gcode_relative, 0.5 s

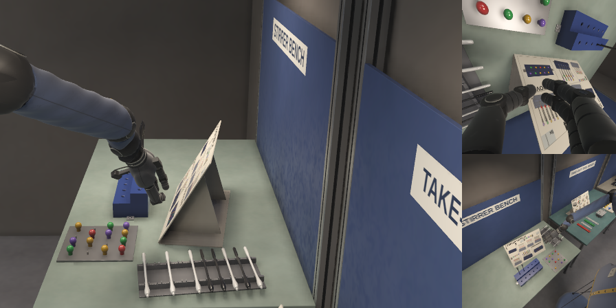R 682 -300 178, 47 45 -76, 13 82 56, 9, tips 0 -17 177, 15 15 178, -15 15 178. Base. Camera 268 -1819 866, 36 87 -34, 93 -37 3

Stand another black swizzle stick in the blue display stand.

G91 G1 X26.5 Y-99.1 Z-16.9 A-23.3 B4.1 C31.3 S9.4
